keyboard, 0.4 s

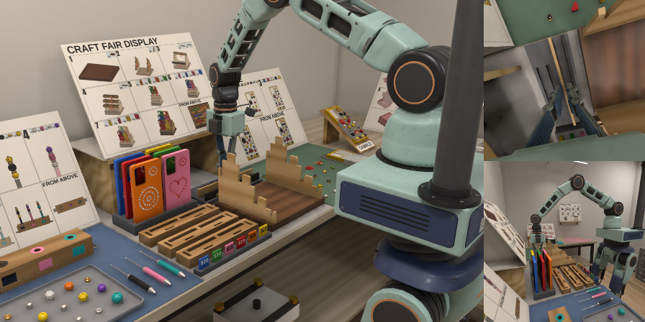R -45 516 1325, 0 100 0, 74 0 -68, 12. Base. Camera 575, 0 34 94, 100 0 0

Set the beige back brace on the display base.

> f15
